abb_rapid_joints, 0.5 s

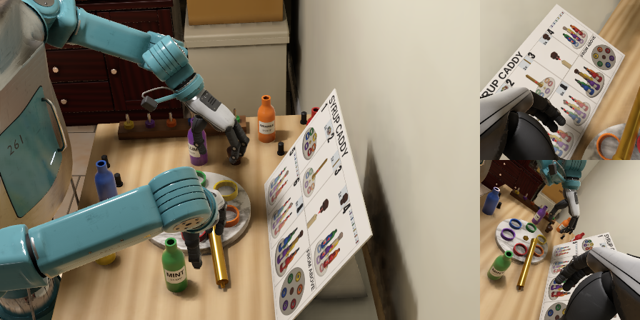R joints 95 41 -77 72 116 -80 -56, 547 -199 262, 0 0 -100, 6 100 0, 60, tips 15 9 124, 21 84 125, 4 84 125. L joints 57 30 -49 121 34 -101 52, 482 120 184, -1 0 -100, -99 13 1, 53, tips 15 -13 124, 21 -81 125, 4 -82 126. Torso joints 327. Base. Camera 789 -874 1026, -20 74 -64, 97 23 -4
T_ROB_R: MoveAbsJ [95.1,41.1,-77.4,71.9,116.1,-79.9,-56.2], vmax, fine, tool0;
T_ROB_R: g_MoveTo 59.7;
T_ROB_R: Set_thumb [15.3,9.5,124.3];
T_ROB_R: Set_index [21.3,84.1,125.3];
T_ROB_R: Set_middle [3.7,84.1,125.3];
T_ROB_L: MoveAbsJ [56.9,30.3,-49.1,121.1,33.9,-101.0,52.4], vmax, fine, tool0;
T_ROB_L: g_MoveTo 53.5;
T_ROB_L: Set_thumb [15.1,-12.6,124.1];
T_ROB_L: Set_index [21.2,-80.6,125.3];
T_ROB_L: Set_middle [4.0,-81.7,125.6];
Set_torso [326.7];
Set_base [0.0,0.0,0.0];

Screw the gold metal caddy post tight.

T_ROB_R: MoveAbsJ [95.5,41.2,-77.3,72.1,116.2,-80.1,-55.9], vmax, fine, tool0;
T_ROB_R: g_MoveTo 59.9;
T_ROB_R: Set_thumb [15.1,9.9,124.3];
T_ROB_R: Set_index [21.2,83.5,125.3];
T_ROB_R: Set_middle [3.8,83.5,125.3];
T_ROB_L: MoveAbsJ [61.0,17.3,-57.1,109.7,25.0,-109.8,64.2], vmax, fine, tool0;
T_ROB_L: g_MoveTo 51.7;
T_ROB_L: Set_thumb [15.0,-13.2,124.5];
T_ROB_L: Set_index [21.3,-80.1,125.2];
T_ROB_L: Set_middle [4.0,-80.7,125.6];
Set_torso [323.8];
Set_base [-0.2,-0.1,0.0];
